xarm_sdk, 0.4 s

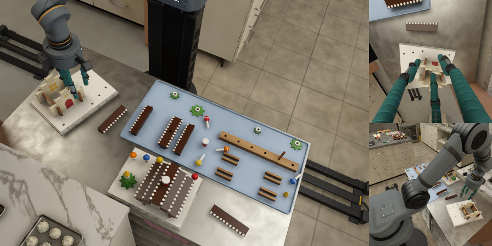R 603 -42 161, 1 0 -100, 83 55 1, 57. Base. Camera 1063 495 1008, -50 -15 -85, -42 90 8
arm.set_servo_cartesian([603.2, -42.1, 160.6, 179.7, 0.2, 123.4])
arm.set_gripper_position(375)
base.move(0.0, 0.0, 0.0)

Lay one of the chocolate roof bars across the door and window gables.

arm.set_servo_cartesian([598.1, -18.1, 159.3, 179.6, 0.1, 106.5])
base.move(0.0, 0.2, 0.0)
